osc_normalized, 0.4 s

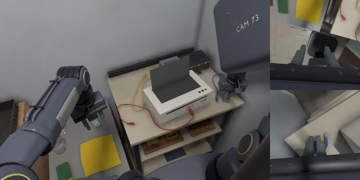R 407 -367 55, 0 0 -100, 40 91 0, 7. L 330 264 262, 1 -3 -100, 24 -97 3, 46. Base. Camera -79 183 825, 67 -12 -74, -27 -96 -9

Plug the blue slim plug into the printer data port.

[-0.007, 0.037, 0.094, 0.000, 0.000, -0.336, 0.99, 0.002, -0.253, -0.015, -0.047, -0.022, -0.044, 0.27, 0.000, 0.000, 0.000]
